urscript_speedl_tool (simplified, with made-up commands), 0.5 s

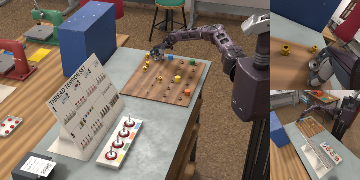R 106 1119 1947, -15 98 -14, -69 0 72, 29, tips 13 11 91, 13 68 91, 6 37 62, -8 34 55, -18 33 50. Base. Camera 1127, -1 57 82, 100 2 0

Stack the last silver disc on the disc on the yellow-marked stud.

speedl(in_tool([0.000, 0.000, 0.000, 0.00, 0.00, 0.00]), a=5)
rq_move(195)
set_thumb([0.002, 0.011, -0.001])
set_index([0.002, -0.017, 0.000])
set_middle([0.000, 0.000, 0.000])
set_ring([0.000, 0.000, 0.000])
set_little([0.000, 0.000, 0.000])
set_base([0.000, 0.000, 0.000])
